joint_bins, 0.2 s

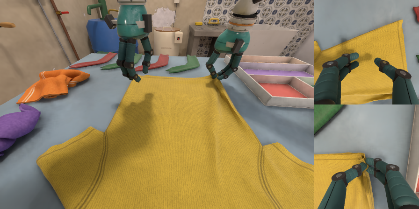R joints 92 49 -100 74 -83 61 -41, 576 -222 36, 12 -1 -99, -11 -99 0, 0, tips 0 -8 144, 12 6 145, -12 6 145. L joints 106 34 -105 81 -71 64 31, 500 50 84, 0 0 -100, 87 -50 0, 36, tips 0 27 146, 12 -26 146, -12 -26 146. Torso joints 484. Base. Head 0 41. Camera 193 0 228, 75 0 -66, 0 -100 0

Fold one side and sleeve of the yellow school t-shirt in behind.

128 132 127 131 127 128 135 1 128 128 128 128 128 128 128 128 128 128 128 128 128 128 128 128 72 128 128 128 128 128 128 128 128 128 128 124 120 135 128 128
